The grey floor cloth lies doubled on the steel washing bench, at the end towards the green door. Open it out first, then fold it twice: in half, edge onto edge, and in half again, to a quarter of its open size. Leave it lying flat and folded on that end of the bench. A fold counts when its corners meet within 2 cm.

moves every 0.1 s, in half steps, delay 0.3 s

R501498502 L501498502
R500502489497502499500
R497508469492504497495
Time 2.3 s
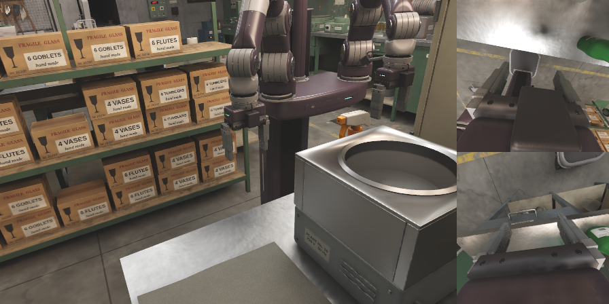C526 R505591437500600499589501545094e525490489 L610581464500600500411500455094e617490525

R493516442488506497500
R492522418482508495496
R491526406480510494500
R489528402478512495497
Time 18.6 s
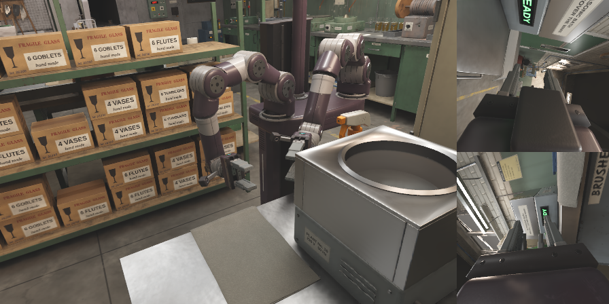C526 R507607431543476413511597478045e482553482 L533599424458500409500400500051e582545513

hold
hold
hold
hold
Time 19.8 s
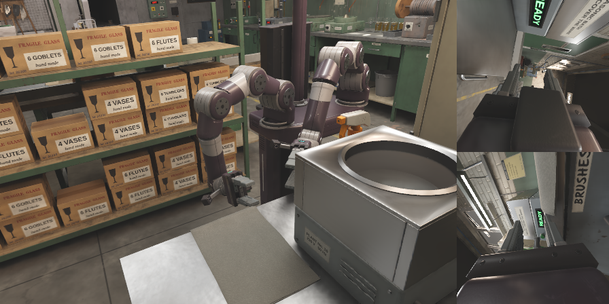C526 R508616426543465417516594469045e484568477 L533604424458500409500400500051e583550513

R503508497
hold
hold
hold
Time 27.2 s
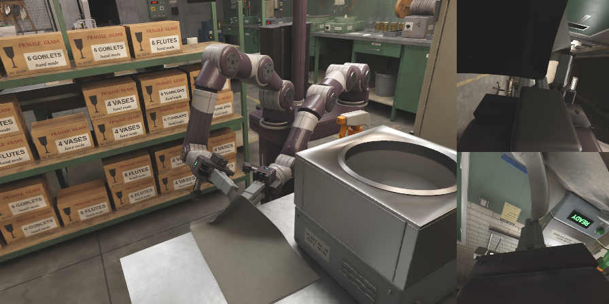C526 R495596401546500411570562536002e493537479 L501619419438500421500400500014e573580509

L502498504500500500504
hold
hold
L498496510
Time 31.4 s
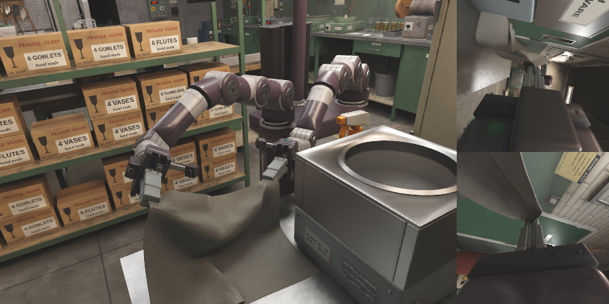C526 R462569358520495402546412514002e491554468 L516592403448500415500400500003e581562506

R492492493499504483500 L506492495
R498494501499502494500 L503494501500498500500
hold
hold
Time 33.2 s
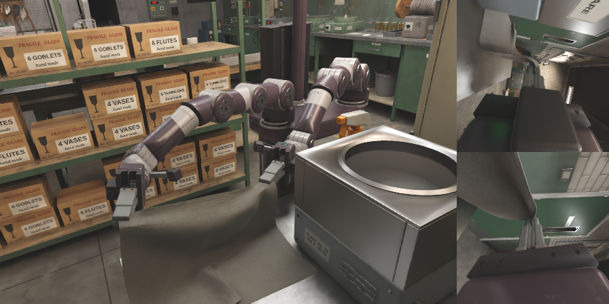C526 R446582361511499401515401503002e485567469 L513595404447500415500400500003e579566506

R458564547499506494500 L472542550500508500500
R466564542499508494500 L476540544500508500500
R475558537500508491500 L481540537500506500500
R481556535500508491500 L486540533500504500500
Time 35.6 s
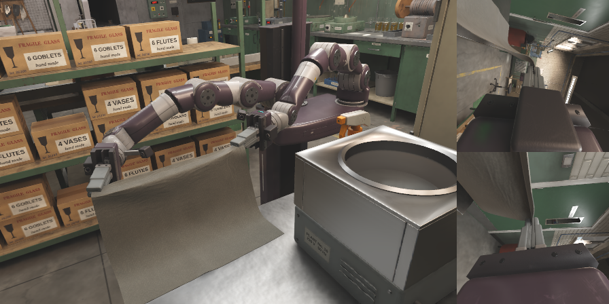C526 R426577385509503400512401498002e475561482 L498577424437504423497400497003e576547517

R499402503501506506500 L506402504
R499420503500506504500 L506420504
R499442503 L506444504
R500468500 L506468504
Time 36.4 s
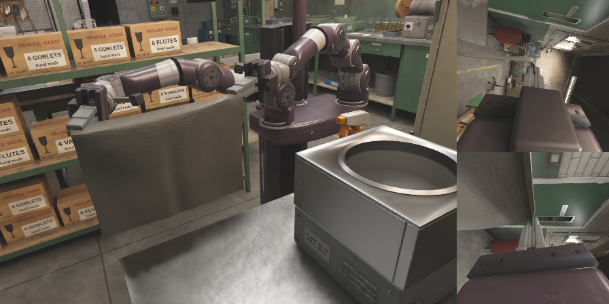C526 R426547386505505400517402496002e479547485 L498547424437507423495400495003e581533521

hold
R500498500
L506496504
R500498500498502501500
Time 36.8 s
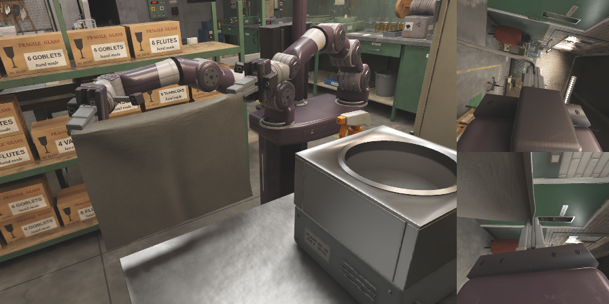C526 R426546386505506400517402495002e479547485 L498547424437507423496400495003e581533521

R503496501
R503496501
hold
hold
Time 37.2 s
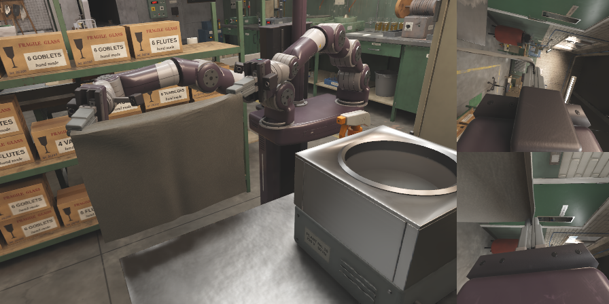C526 R425547386505505400518402496002e479548485 L498547424437507423495400495003e581533521

hold
hold
hold
hold
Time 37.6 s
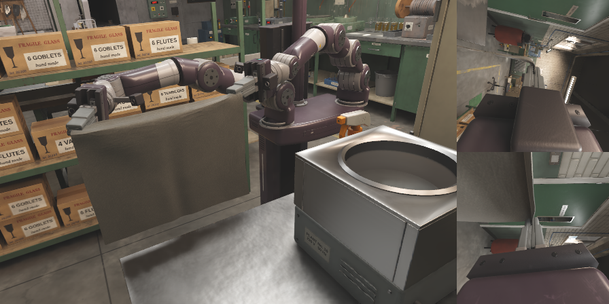C526 R426547386505505400518402496002e479547485 L498547424437507423495400495003e581533521

hold
hold
hold
hold
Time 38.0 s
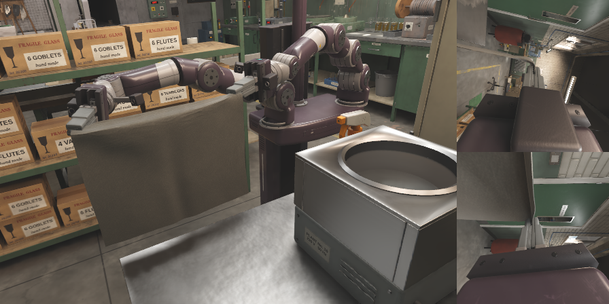C526 R426547386505505400518402496002e479547485 L498547424437507423495400495003e581533521

hold
hold
hold
hold
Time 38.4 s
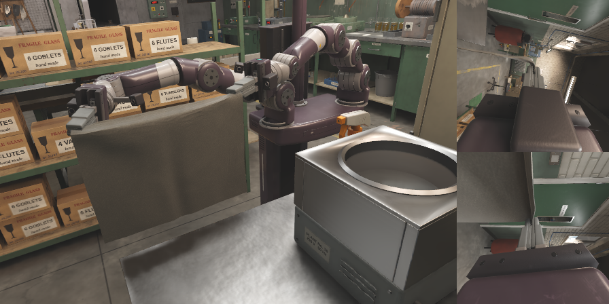C526 R426547386505505400518402496002e479547485 L498547424437507423495400495003e581533521

hold
hold
hold
hold
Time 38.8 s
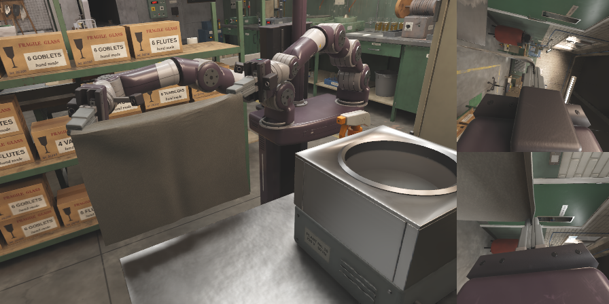C526 R426547386505505400518402496002e479547485 L498547424437507423495400495003e581533521

hold
hold
hold
hold
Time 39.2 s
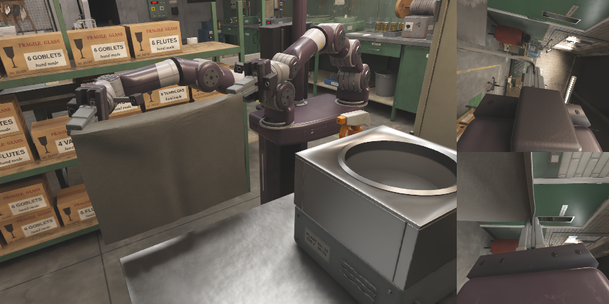C526 R426547386505505400518402496002e479547485 L498547424437507423495400495003e581533521

hold
hold
hold
hold
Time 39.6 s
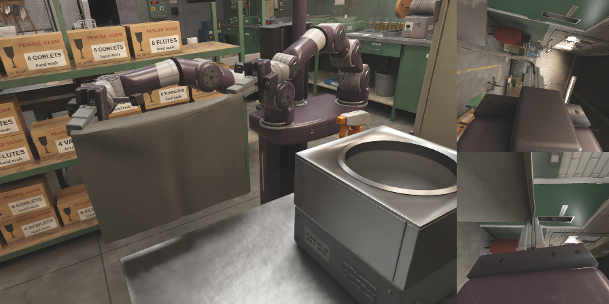C526 R426547386505505400518402496002e479547485 L498547424437507423495400495003e581533521

hold
R501516502500500500500 L507514506500498500500
R503536501501498497500 L507534506500496500500
R505552496500496496500 L510548498499494503500
R511554484500496496500 L516554486497494503500
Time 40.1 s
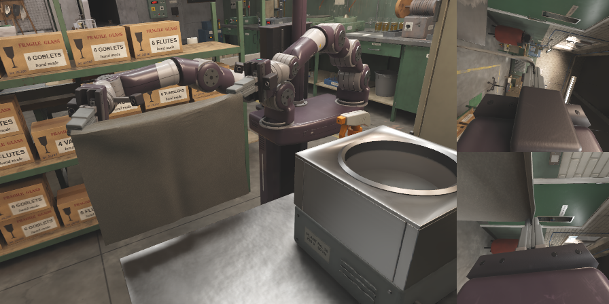C526 R426547386505505400518402496002e479547485 L498547424437507423495400495003e581533521

R522540462498502496500 L526540464
R533518441499508498500 L535520445496498502500
R540506432500514500500 L542506437496498502500
R539504430501516502500 L542504437497496503500
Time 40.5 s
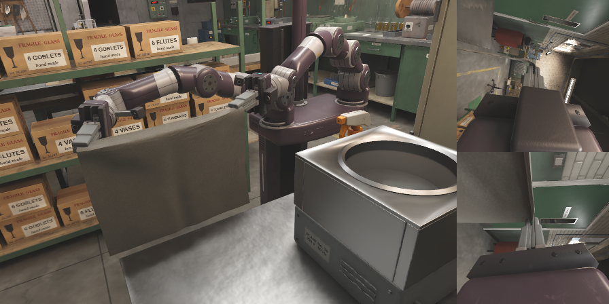C526 R426557385509506401515401496002e477552483 L499557423439505421497400496003e579536520

R537506431501518502500 L538504439495494504500
R535512432500518500500 L537510442495492502500
R533526437500518500500 L533524450496494502500
R529542447501514502500 L527542462498496501500
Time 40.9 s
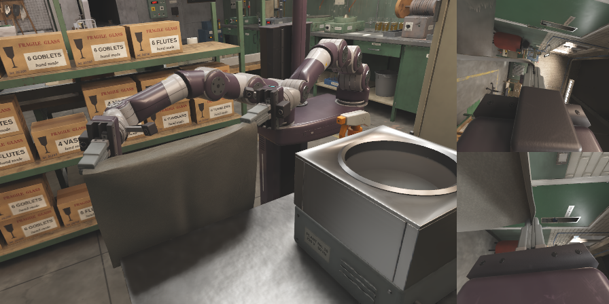C526 R434560371502505400514401495002e483552476 L506560410440503420498400497003e581545512

R519560465503510501500 L521560478
R512572482504506500500 L513572490502498499500
R505580496504504500500 L506580499507498497500
R500580504504502500500 L505582506508498494500
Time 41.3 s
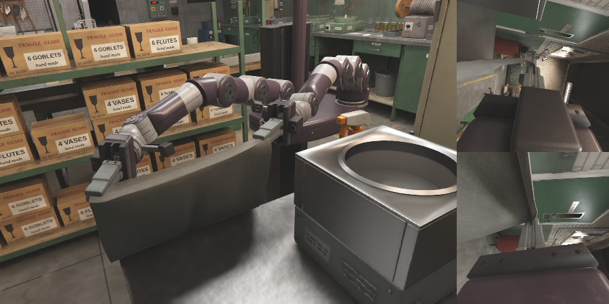C526 R441566357491506401514401493002e490556468 L512567399443501418499400499003e582558505

R492578521506496499500 L502578514509500491500
R485572535508490499500 L497572523514500492500
R479560547508488499500 L491562535512500492500
R477550552506490499500 L489552538508500494500
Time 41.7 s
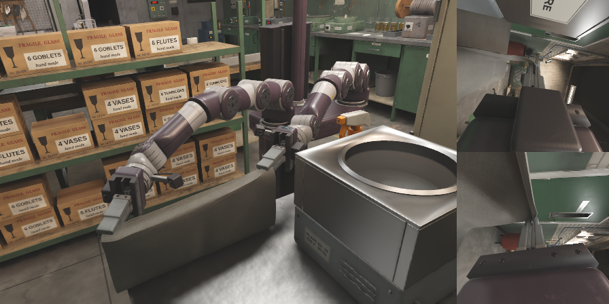C526 R442584354489510401513401489002e490564466 L512584397444506417497400495003e581568503

R479536547504492500500 L490538535505500496500
R485524535504494500500 L493528529505500496500
R494512520 L499512518
hold
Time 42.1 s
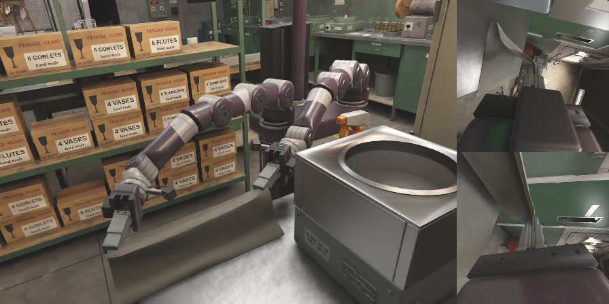C526 R437598363498515401513402484002e484571470 L510598403444515418492401488003e579568505

hold
hold
hold
R496504511499502498500 L500508511500498500500
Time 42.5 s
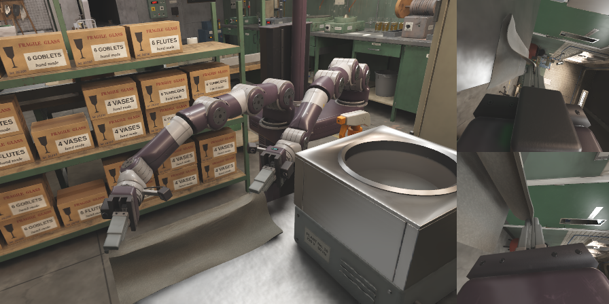C526 R435602367501518402514402483002e482572472 L508602406444517419490402486003e578567507

R489514520498504496500 L496518520
R484526529499506492500 L489530529500498500500
R481534535500506489500 L485538535500496500500
R482532532499506492500 L489536534500494500500
R484526527498506495500 L491532528500494500500
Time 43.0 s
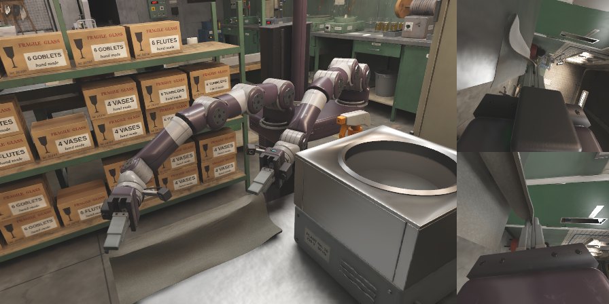C526 R434604369500517402512402483002e481572473 L507604408445517419490401486003e577567507

R487520521498504495500 L495526522500494500500
R492516517498504496500 L497522519
R496508511 L501512513
hold
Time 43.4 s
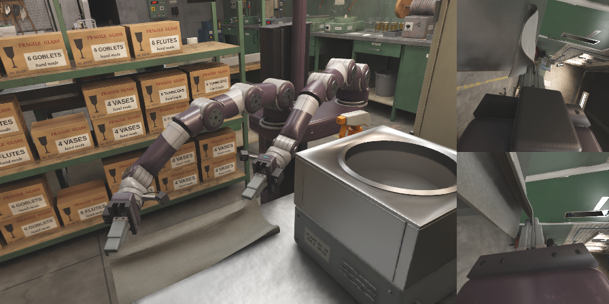C526 R430612376498517401505402483002e479574475 L503612414447517417491401485003e573570510

R498494501498502501500
R500494500
hold
hold
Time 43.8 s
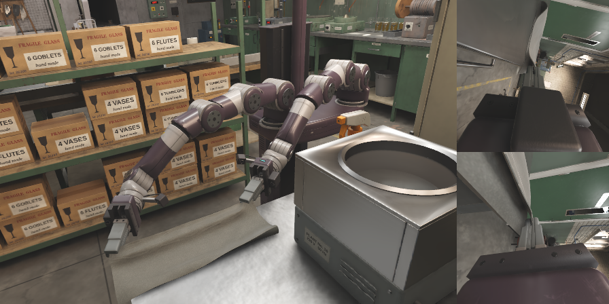C526 R429615378497516401503401484002e478576476 L502616416448517416491401485003e572572511

R498494501500502500512 L505498502500498500511
hold
R503496501
L502496504
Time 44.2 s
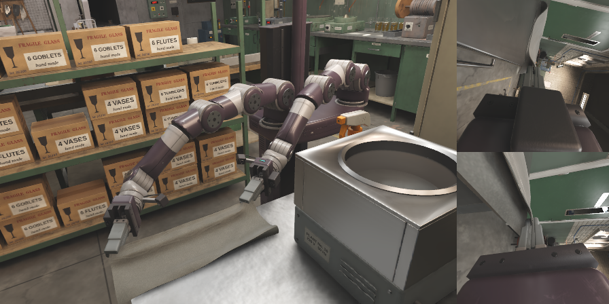C526 R429615378497516401503401484002e478576476 L502616416448517416491401485003e572572511

R504496505 L502496505
R502496519497502499500 L506494517500502500500
R502496534493504499507 L511492530500504500500
R504500542488506499500 L518488540500504500500
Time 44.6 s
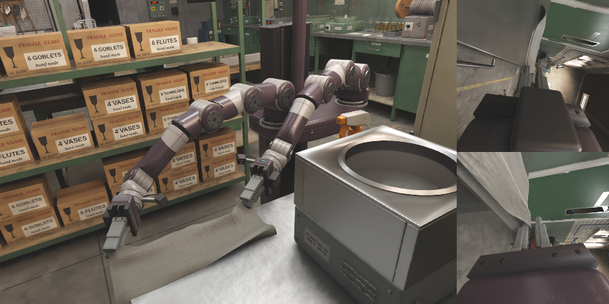C526 R428615378497516401503401484014e478576476 L503616416449517416491401485014e572572511

R504506542486508498521 L524480544500506500500
R501518526484510498500 L540464541500506500500
R500524509482510499500 L557450534500506500506
R503518501 L569446531
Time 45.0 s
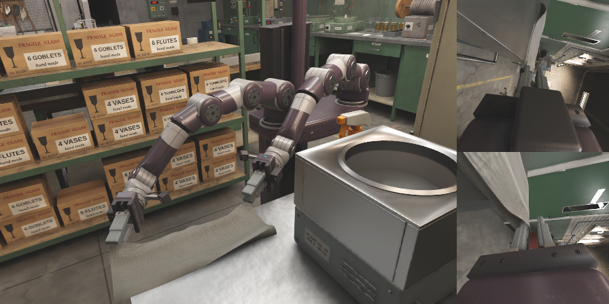C526 R429615383494511401502401489021e477571478 L505614421447517417491401485014e573564513

L573450531500502500507
L576452532
L575456530500500500503
L561468523
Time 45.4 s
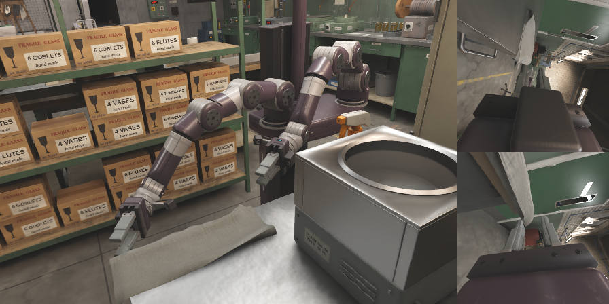C526 R428619386488500401500400500036e477576479 L516605430444517419490401486020e580548517

L542478516
L521486508
hold
L503498501
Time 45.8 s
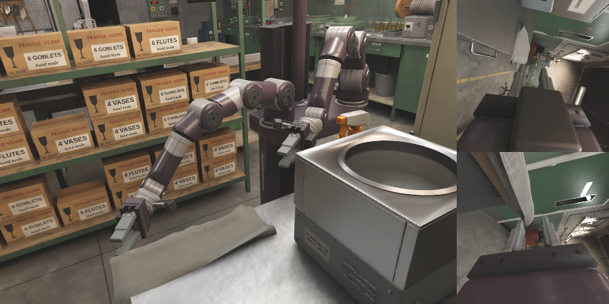C526 R429619387488500401500400500036e477576478 L530597436443517420490401486030e590535521

hold
L500500500
L486510498498500501500
L469522494496498502503
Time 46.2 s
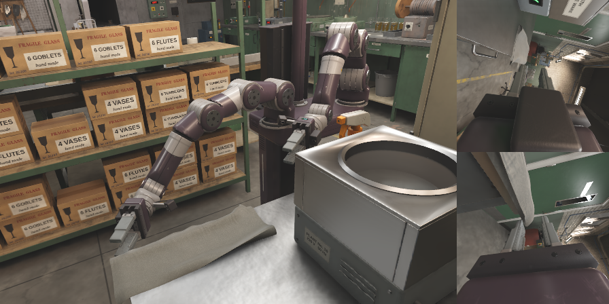C526 R428619386488500401500400500036e477576478 L533595437443517420490401486030e591533522

L450536492495498502500
L435546487494498505500
L428552486492496506500
L426554487492496506500
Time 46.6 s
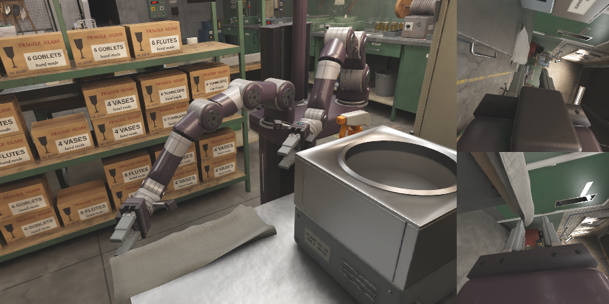C526 R429619386488500401500400500036e477576478 L528599436444515419491401487033e589536521

L431552487492498506500
L437546487492496506500
L444540483490494507500e457592493
L449532479490496507500
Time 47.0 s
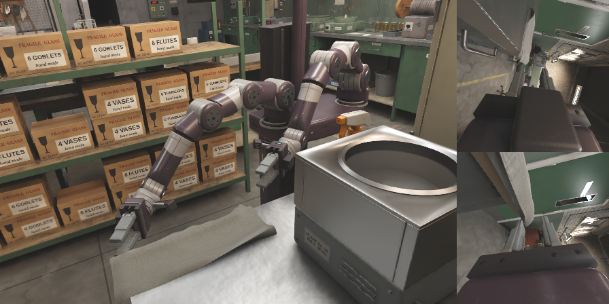C526 R428619386488500401500400500036e477576478 L512611432445509417495400493033e577553517

L461520472493498503500
L471508469496498502500
L478500470
L484498474
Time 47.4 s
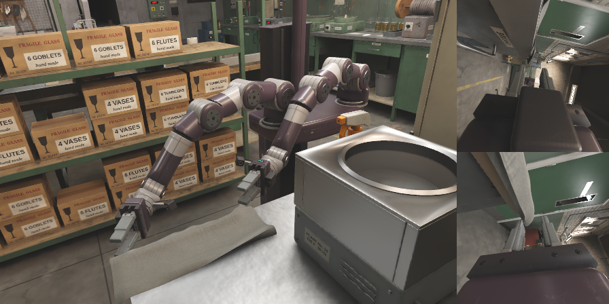C526 R428619386488500401500400500036e478576478 L500619427448501415500400499033e569573515

L493498485
hold
hold
L502496504
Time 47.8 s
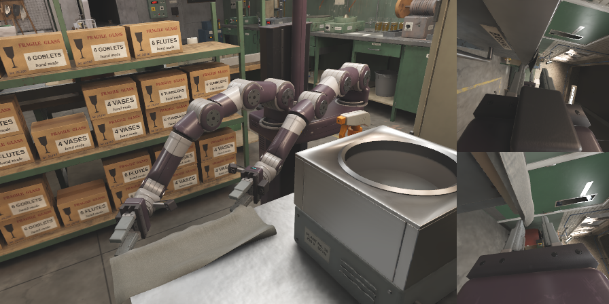C526 R428619386488500401500400500036e478576478 L495620420449500414500400500033e568586514

L502494504
L503486503
L504476505500500500497
L506470504
L506468504
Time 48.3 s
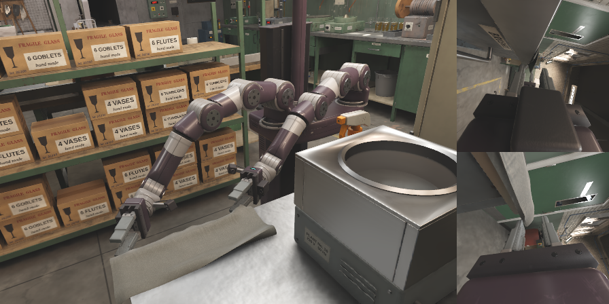C526 R428619386488500401500400500036e477576478 L495620420449500414500400500033e568587514

L513472501
L520478500500500500496
L523486498
L523490498
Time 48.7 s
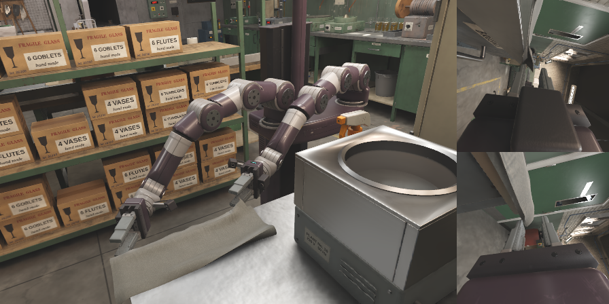C526 R428619386488500401500400500036e477576478 L496615420448500414500400500030e568581514

L515496500
hold
hold
L502496504
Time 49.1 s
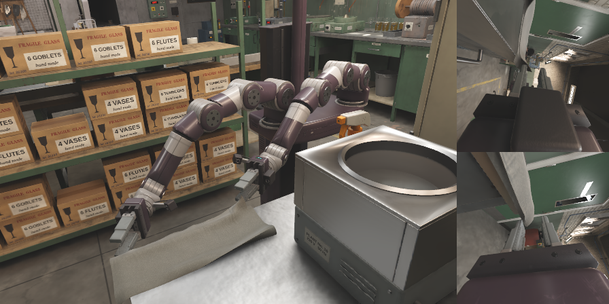C526 R428619386488500401500400500036e477576478 L500611420448500414500400500026e570574513

hold
L501498502502500499497
L500500500510502493500
L499502498519502489497
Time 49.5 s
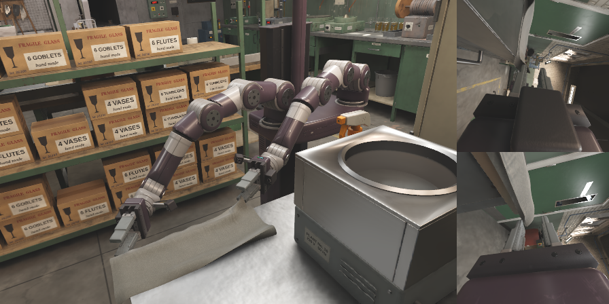C526 R428619386488500401500400500036e477576478 L500611420448500414500400500026e570574513

L501502497522502486500
L499502498524502485496
L499504498526502484500
L501504497526502484497
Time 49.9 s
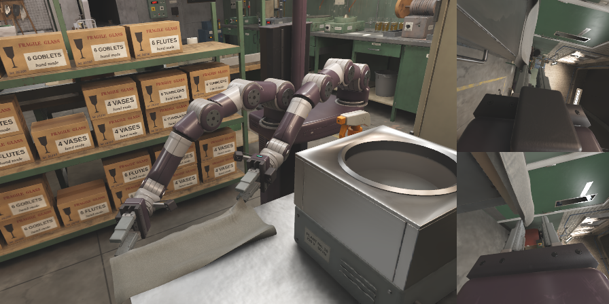C526 R428619386488500401500400500036e477576478 L500612419448511415494401490020e570571513

L502502499520502487500
L502502499515502489500
L503500501514502492496
L500500504511502495500
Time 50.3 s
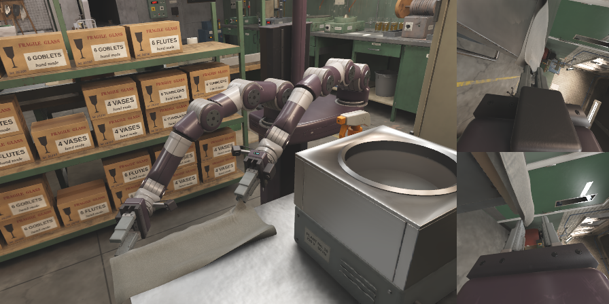C526 R428619386488500401500400500036e477576478 L500613418450533420483405472013e571566512

L501504508504502498497
L504506509
L505504506500500500497
hold
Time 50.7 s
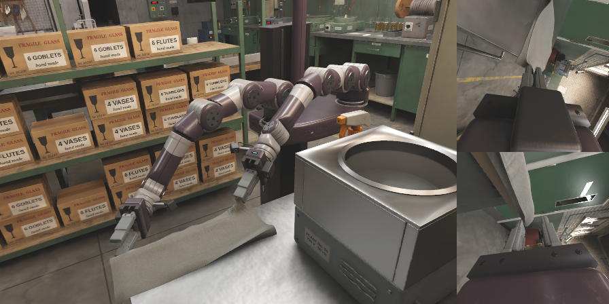C526 R428619386488500401500400500036e477576478 L499614417450542424477409464002e571565511

hold
L504498505500500500504
hold
L505494502498500501500
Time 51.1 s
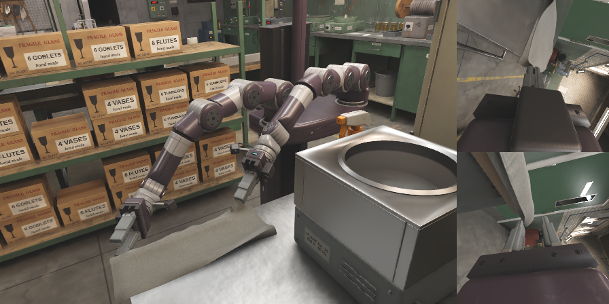C526 R428619386488500401500400500036e477576478 L499615418450542424477409465002e571565511

L510482493493500503500
L515468480486500508500
L525458467482500513500e516506486
L530460465480498513500
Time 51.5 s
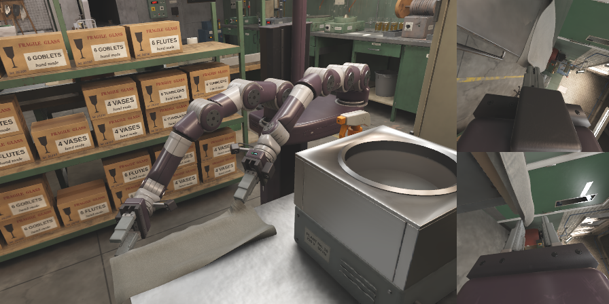C526 R428619386488500401500400500036e477576478 L499614417450541424478409465002e571565511

L528486485483498512500
L524516514488498508500
L516528530491496504500
L506530532
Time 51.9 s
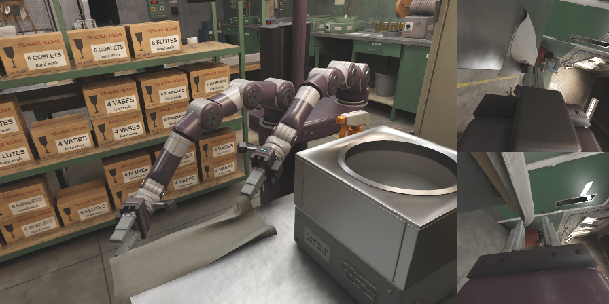C526 R429619386488500401500400500036e477576478 L504607410448527419486404478002e574565509

L500528529498496501500
L499524522
L499512513
hold
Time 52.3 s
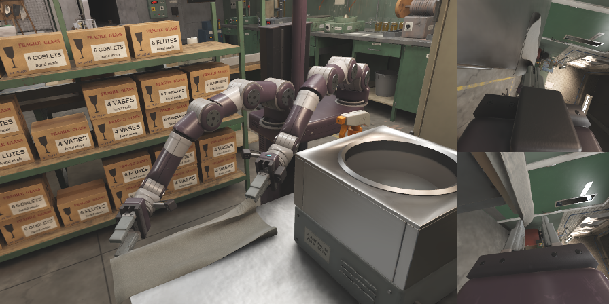C526 R428619386488500401500400500036e477576478 L506613416449521417489402482002e574564510

hold
hold
L503498501500500500512
hold
hold
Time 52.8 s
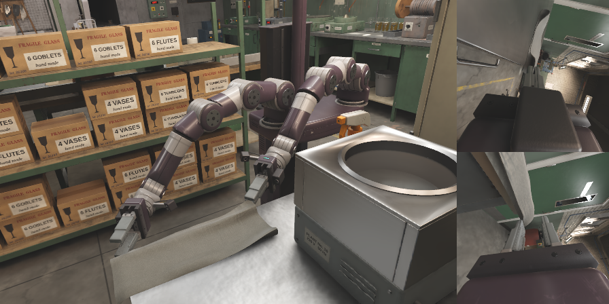C526 R428619386488500401500400500036e477576478 L506616418449521416489402482002e573565511

hold
L503496507
L511494519
L521486532500502500500
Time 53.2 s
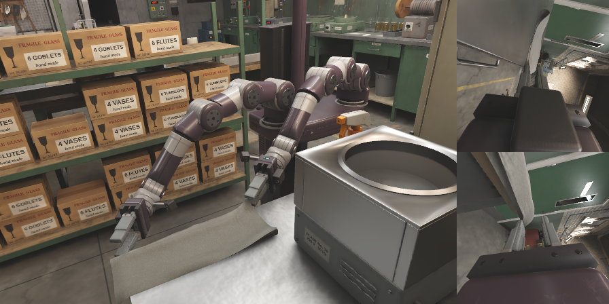C526 R428619386488500401500400500036e477576478 L506616418449521416489402482014e573565511

L534472542498506501500
R502496504 L549458546497508503503
L560446545497508503500
R502498504498500501505 L567440542496506502509
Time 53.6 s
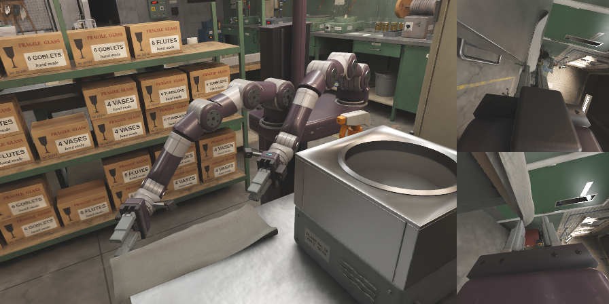C526 R428619386488500401500400500036e477576478 L509614422448521417489402483014e574560512

R502500505500502500500 L576442538496504502500
R504504509500504500509 L577450535498502501504
R506504508500506500500 L563460529
R504506509 L544472520
